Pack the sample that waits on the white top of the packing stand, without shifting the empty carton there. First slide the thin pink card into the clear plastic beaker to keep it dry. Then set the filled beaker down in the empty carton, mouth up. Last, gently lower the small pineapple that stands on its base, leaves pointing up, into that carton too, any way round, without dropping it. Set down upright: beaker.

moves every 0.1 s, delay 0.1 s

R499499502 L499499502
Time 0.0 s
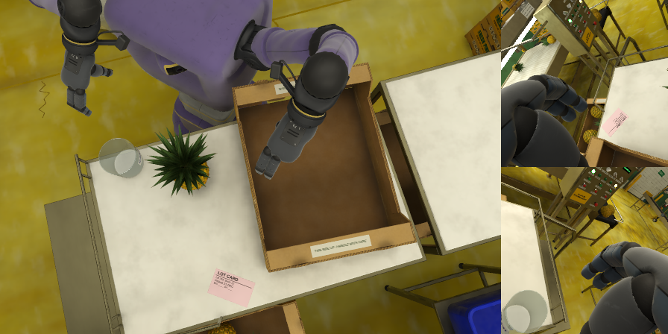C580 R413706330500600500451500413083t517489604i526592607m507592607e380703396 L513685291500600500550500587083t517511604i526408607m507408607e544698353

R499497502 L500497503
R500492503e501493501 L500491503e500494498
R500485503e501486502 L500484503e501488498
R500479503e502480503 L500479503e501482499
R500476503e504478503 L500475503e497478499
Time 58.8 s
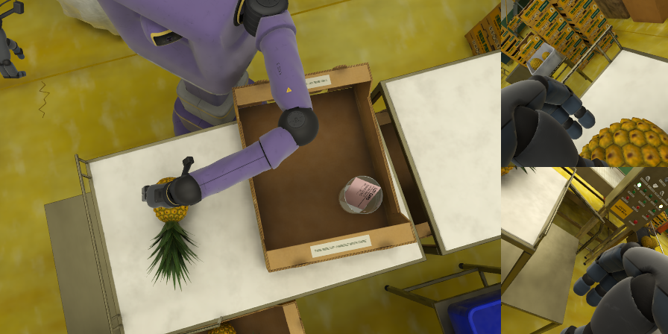C580 R342747366499600500498500400035t517515606i526565607m507565607e322706461 L441769278500600500600500509034t517485606i526435606m507435606e528712312

Lt500503500i500497500m500497500
Lt500515501i500485500m500485500
L501498501t499529497i500468495m500468495
Lt500539487i500459488m500460488
Lt499532486m500470489
Lt500520486i500481489m500483491
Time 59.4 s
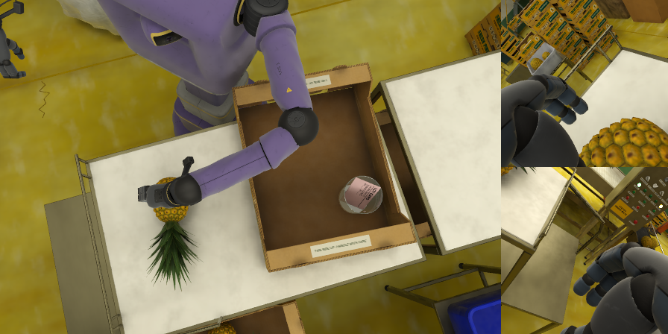C580 R342747365499600500498500400035t517515606i526565607m507565607e322706461 L441769278500600500600500509083t516522598i526396598m507396598e528712312

Lt501508492m500491494
Lt501503496
hold
L501505501e496499499
L501516500
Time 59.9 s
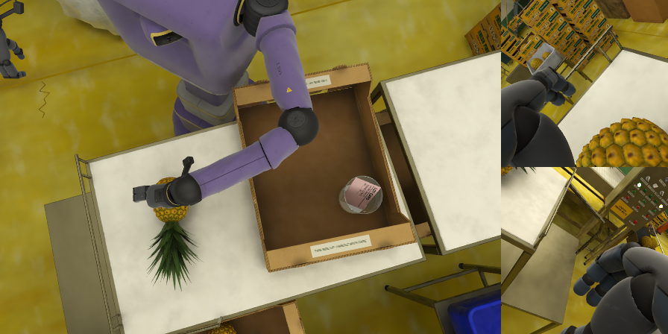C580 R342747365499600500498500400035t517515606i526565607m507565607e322706461 L441770278500600500600500509083t517531590i526387592m507387592e527712312

L501526499
L501532498500501500500
L501531498
L502527499
L502520500
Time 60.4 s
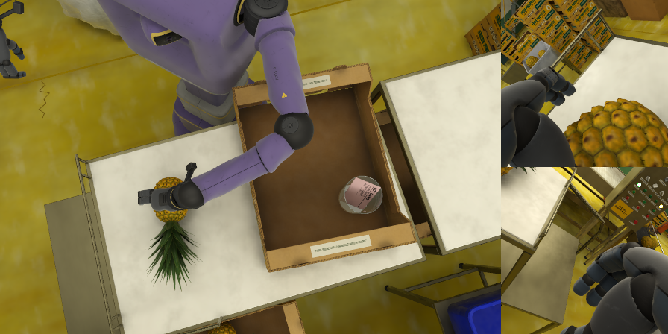C580 R342747365499600500498500400035t517515606i526565607m507565607e322706461 L441786277500600500600500508083t517531590i526387592m507387592e525720311

L501515501
L500512501
L500515501
L500516501e495507499
hold
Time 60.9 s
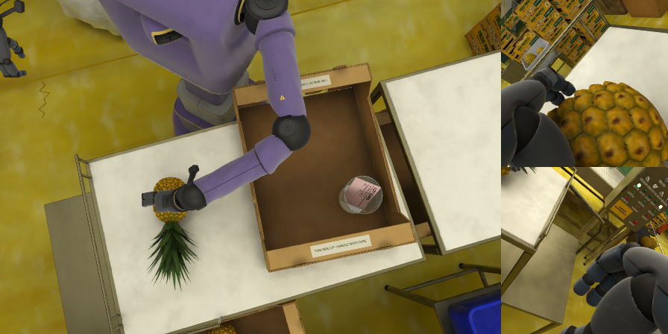C580 R343747366499600500498500400035t517515606i526565607m507565607e322706460 L441789276500600499600500508083t518531590i526387592m507387592e523722311

L499515502
hold
Lt498499500
L499509502t497499500
L500501501t497499501
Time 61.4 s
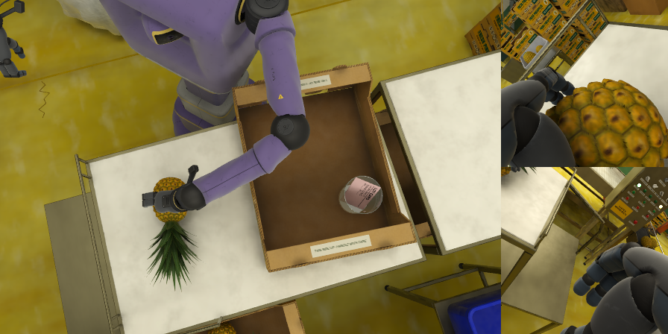C580 R343747366499600500498500400035t517515606i526565607m507565607e322706460 L442789276502600499600498508083t518531589i526387592m507387592e523721311

L500496493t498500501
L498495482502500502500
L497497475502500502500t496500500
L497500474502500502500
L497503478502500501500t496499500
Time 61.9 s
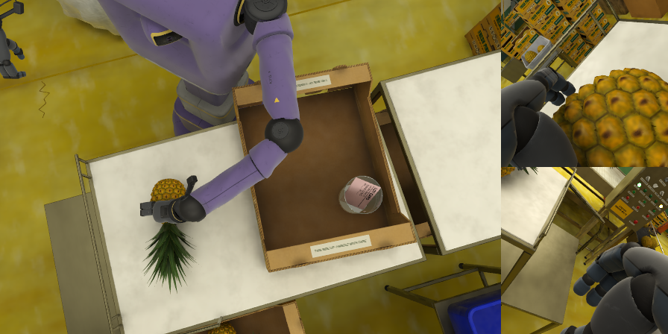C580 R342747365499600500498500400035t517515606i526565607m507565607e322706460 L440789265500600502600500509083t516531590i526387592m507387592e518725310

L498507485t498499500
L499508490501501500500
L500510492t501500500
L500508495t502500500
L501504498500499500500
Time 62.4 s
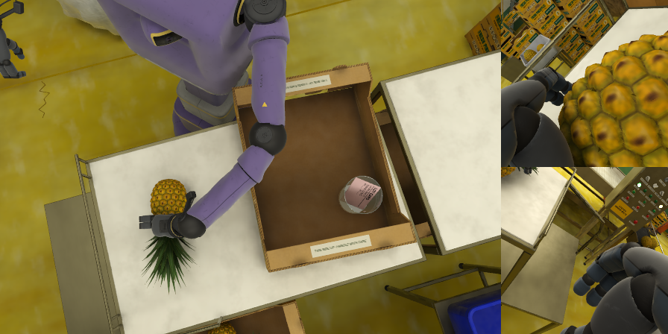C580 R342747366499600500498500400035t517515606i526565607m507565607e322706461 L439792261499600503600501507083t515531590i526387592m507387592e510730310

hold
hold
L502504493
L501503489
L501503492
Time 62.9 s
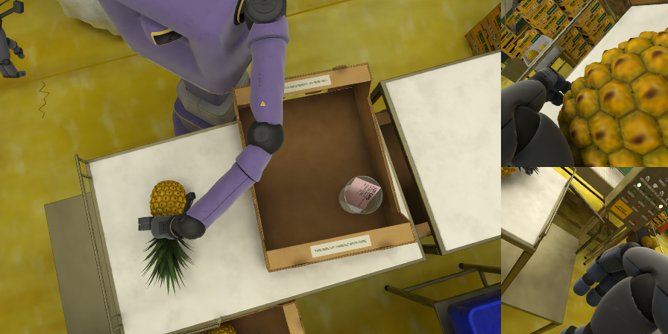C580 R342747366499600500498500400035t517515606i526565607m507565607e322706460 L438792258499600502600501508083t516531590i526387592m507387592e508731310

hold
hold
Lt501501500
Lt501498503i500505504m500505504
Lt500496504
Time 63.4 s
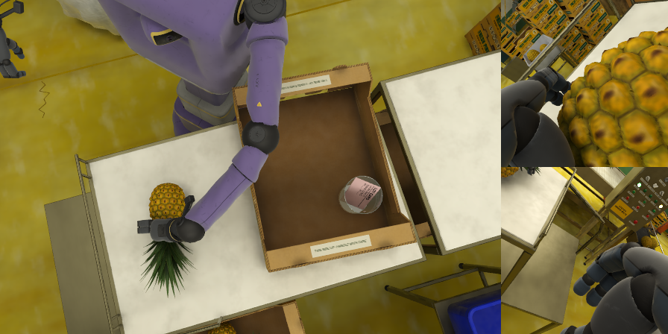C580 R342747366499600500498500400035t517515606i526565607m507565607e322706460 L438792258499600502600501508083t516530591i526389594m507389594e507731310

L503503500i500504504m500504504
Li500504504m500504504
Lt501498502i500504504m500504504
Lt501502498i500505504m500505504
Li500506504m500506504
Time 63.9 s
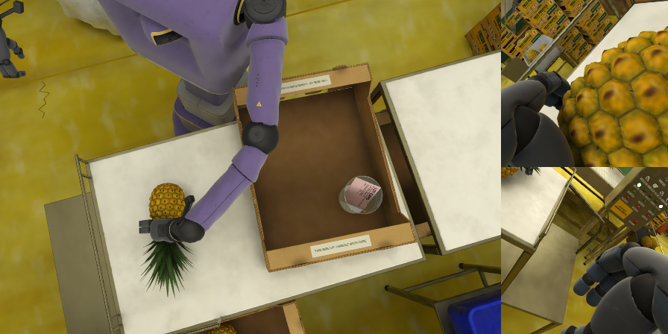C580 R342747366499600500498500400035t517515606i526565607m507565607e322706460 L438793258499600502600501508083t517527594i526395599m507395599e506732310

Lt500503497i500506504m500506504
Li500506503m500506503
Li500506503m500506503
Li500506503m500506503
hold
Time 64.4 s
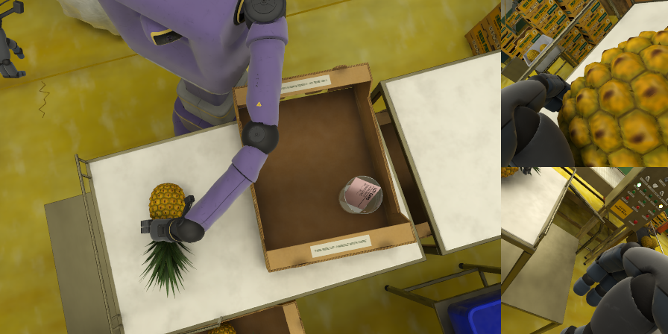C580 R342747366499600500498500400035t517515606i526565607m507565607e322706460 L438793258499600502600501508083t517530591i526405605m507405605e506732310

Li500504502m500504502
Li500504502m500504502
Li500504501m500504501
Li500505500m500505500
Lt501500500i500505500m500505500
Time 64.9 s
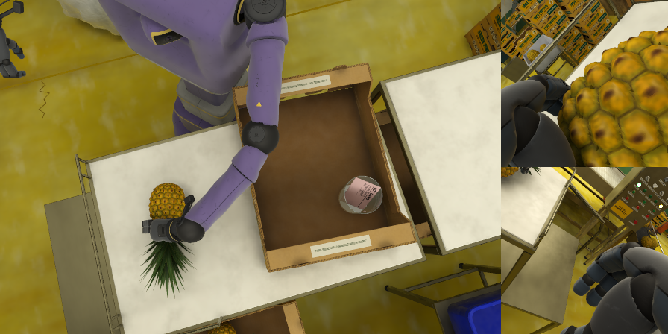C580 R342747366499600500498500400035t517515606i526565607m507565607e322706460 L438793257499600502600501508083t516530591i526412606m507412606e506732310

Lt501500499i500505500m500505500
Li500505500m500505500
Li500500501m500505500
Li500499500m500505500
Lm500505500
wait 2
Lt500497504i500472487m500474488
Lt502500502i500464479
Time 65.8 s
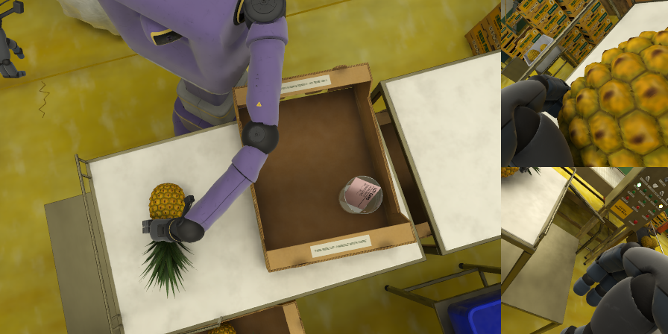C580 R342747366499600500498500400035t517515606i526565607m507565607e322706460 L438793258499600502600501508083t517530590i526415606m507415606e507732310

Lt501500501i500471481
Li500490492m500492493
Lt500501499i500499498m500499499
Li500501500
L502500500t501501499
L501495501t501501499
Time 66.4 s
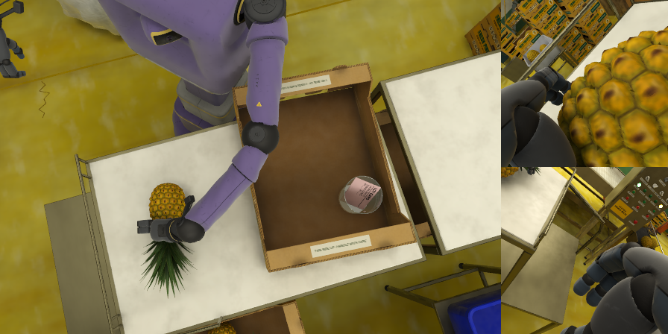C580 R342747366499600500498500400035t517515606i526565607m507565607e322706460 L438792257499600502600501508083t516531591i526387592m507387592e506731310

L500493501t502501499
hold
L500497498t501500499
L501497491
L502499490
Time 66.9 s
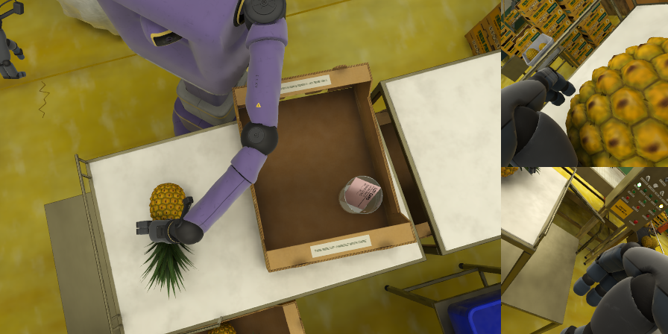C580 R342747366499600500498500400035t517515606i526565607m507565607e322706461 L438791256499600504600500508083t518531590i526387592m507387592e503731310

L502501494t499500500
L501503499
L502506501
L503507501
hold
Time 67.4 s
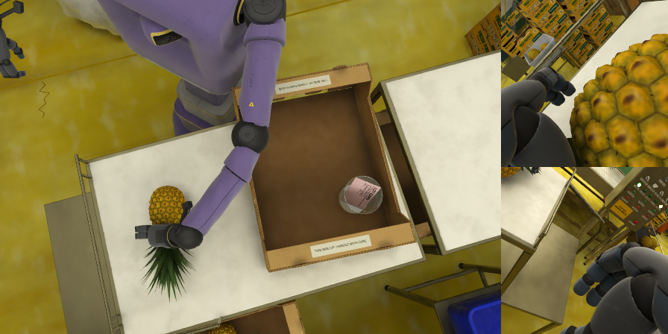C580 R342747366499600500498500400035t517515606i526565607m507565607e322706461 L437791254499600503600501508083t517531590i526387592m507387592e500732311

hold
L503498501
L503490501502500499500e498491499
L503487501499500499500
L503488502494500499500
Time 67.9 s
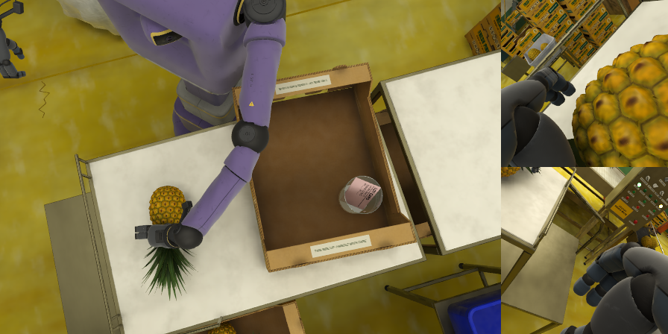C580 R342747365499600500498500400035t517515606i526565607m507565607e322706460 L437789253500600501600500508083t517531590i526387592m507387592e502729310

L506493503489500499500
L507497503486500499500
L506500502487500500500
L504502502491500500500
L503505502
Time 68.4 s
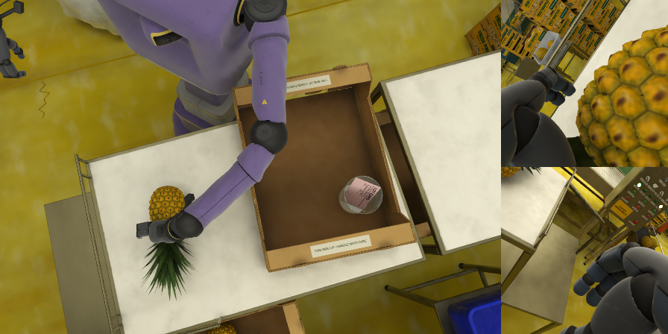C580 R342747366499600500498500400035t517515606i526565607m507565607e322706461 L440788253501598482600500508083t517531590i526387592m507387592e513725310

L502508502499500500500
L501507501
hold
hold
hold
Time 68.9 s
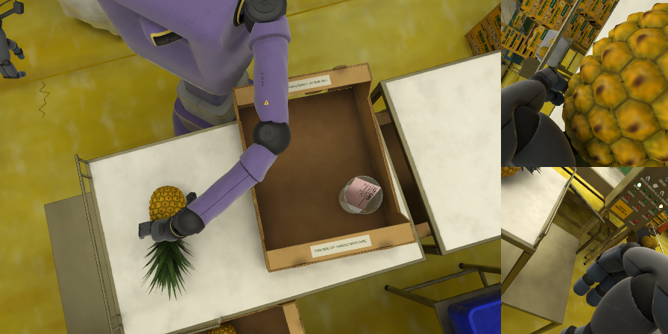C580 R342747365499600500498500400035t517515606i526565607m507565607e322706461 L440791253501598480600500508083t517531590i526387592m507387592e513726310

hold
hold
L501498502
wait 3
Lt500496504i500505505m500505505
hold
Li500505504m500505504
Lt500498502i500506504m500506504
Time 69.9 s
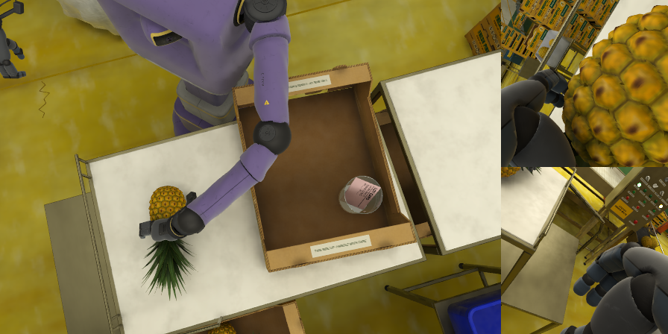C580 R342747366499600500498500400035t517515606i526565607m507565607e322706461 L440791253501598480600500508083t517528593i526391596m507391596e513726310

Li500506504m500506504
hold
Lt500503497i500505503m500505503
Li500504503m500504503
Li500504503m500504503
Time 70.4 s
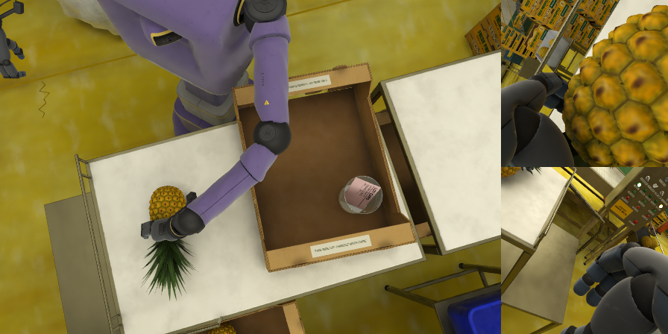C580 R342747366499600500498500400035t517515606i526565607m507565607e322706461 L440791253501598480600500508083t517529593i526400601m507400601e513726310

Li500504503m500504503
Li500505503m500505503
Li500505503m500505503
Li500505503m500505503
Li500505502m500505502
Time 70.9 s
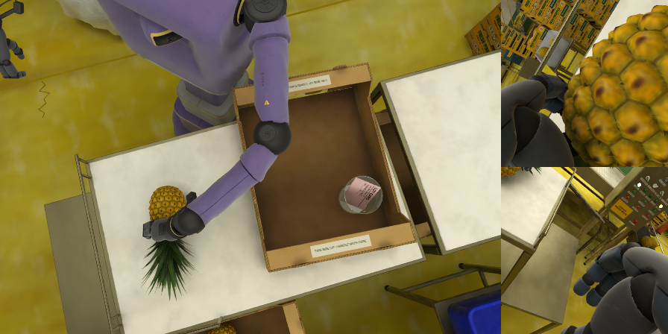C580 R342747366499600500498500400035t517515606i526565607m507565607e322706461 L440791253501598480600500508083t517529592i526406605m507406605e513726310

Li500506501m500506501
Li500505500m500505500
Li500504500m500504500
Li500504500m500504500
Lt500501500i500504500m500504500
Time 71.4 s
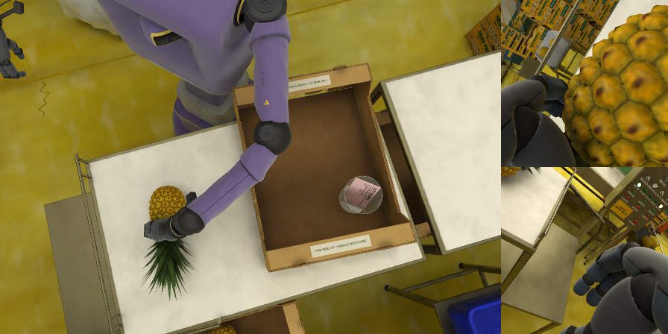C580 R342747366499600500498500400035t517515606i526565607m507565607e322706461 L440791253501598480600500508083t517530592i526413607m507413607e513726310

Lt500501499i500504500m500504500
Li500499500m500504500
Lm500505500
Li500498500
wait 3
Lm500500499
Lt500495503i500506500m500503500
Lt500487509i500515500m500508501
Lt500477512i500525498m500513500
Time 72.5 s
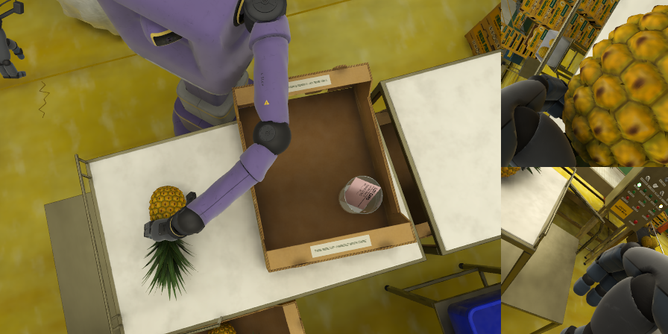C580 R342747365499600500498500400035t517515606i526565607m507565607e322706461 L440790253501598480600500508083t517526594i526419607m507419607e513726310

Lt501476512i500525497m500512500
Lt501478508i500523495m500511498
Lt502477505i500521494m500509498
L502500503t501471502i500530489m500520495
Lt500466502i500530490m500520496
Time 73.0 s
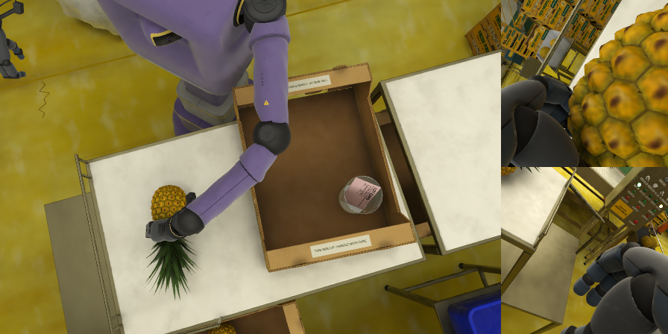C580 R342747365499600500498500400035t517515606i526565607m507565607e322706461 L440790253501598480600501509055t517505605i526434606m507434606e513726310

hold
Li500527490m500516496
hold
Lm500518495
L502499503497501499500
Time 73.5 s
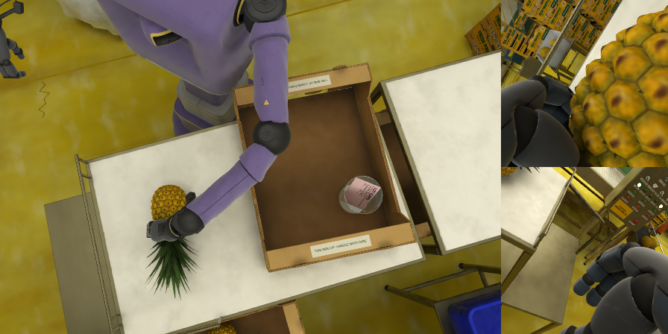C580 R342747366499600500498500400035t517515606i526565607m507565607e322706461 L440790253501598481600501509054t517505606i526435607m507435607e513726310

L500495506493501499500t499467501
L500491509489500499500
L499488512486500499500e508474500
L500488513485501499500e507471502
L500488513486501499500t498468501m500517495e506478502
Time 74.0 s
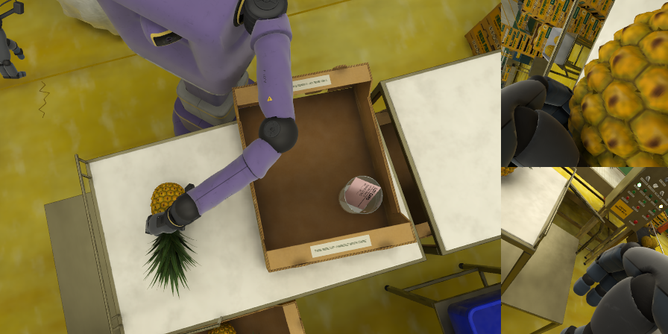C580 R342747366499600500498500400035t517515606i526565607m507565607e322706461 L439786257504592460600500508054t517505606i526435607m507435607e517716310

L500490513487501499500e508489502
L500490514487501500500e510499501
L500488514487501500500e513507501
L500487514486500499500
L500488514486500499500t498469502i500527490m500516496
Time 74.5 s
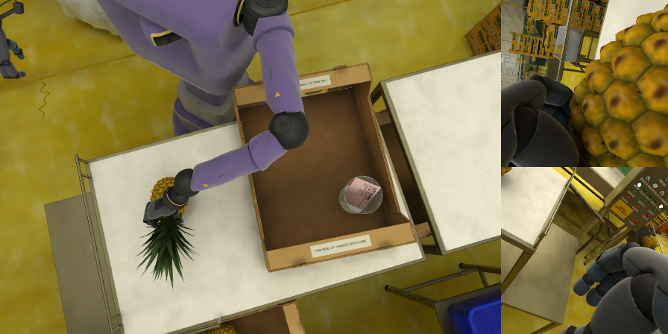C580 R342747365499600500498500400035t517515606i526565607m507565607e322706461 L439781262505580441600500509054t517506606i526436607m507436607e524715311

L500491509490501500500
hold
hold
L500497500499500500500
hold
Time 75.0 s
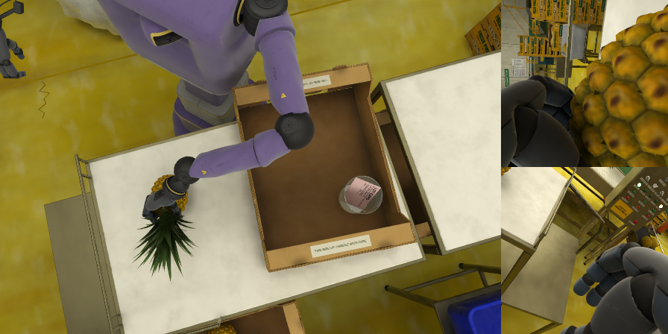C580 R342747365499600500498500400035t517515606i526565607m507565607e322706461 L438780264505577436600500508054t517507605i526437608m507437608e526717311

hold
L500494506494500500500
L500491512489500499500
L500488517485500499500t497469502i500525490m500514496
L499487520482500499500
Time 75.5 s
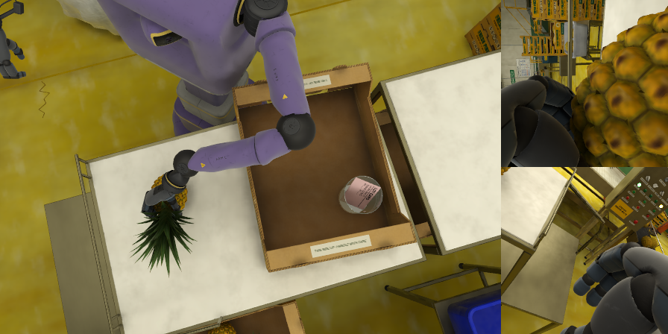C580 R342747365499600500498500400035t517515606i526565607m507565607e322706461 L438777267506568427600500508054t518507605i526437608m507437608e528720312

L499486522480500499500
L499484523480500499500
L499483523480501499500
L500482519480501499500e493504499
L505477511481500499500e497500500
